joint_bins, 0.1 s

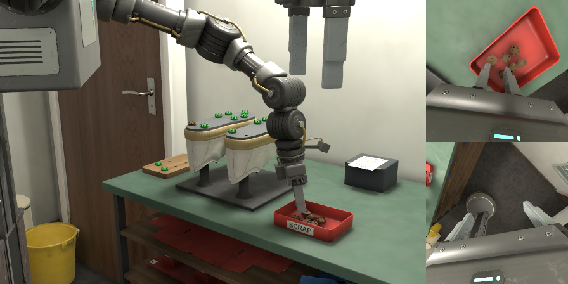R joints -26 141 16 119 -49 29 150, 437 -408 440, 0 0 -100, 0 -100 0, 110. L joints 71 8 -112 60 -50 -10 132, 601 108 41, 18 -7 -98, -19 -98 4, 30. Torso joints 910. Camera 245 -949 508, 13 96 -26, 99 -13 -2

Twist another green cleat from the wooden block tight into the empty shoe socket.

128 128 128 128 128 128 128 255 132 132 131 137 123 126 130 79 128
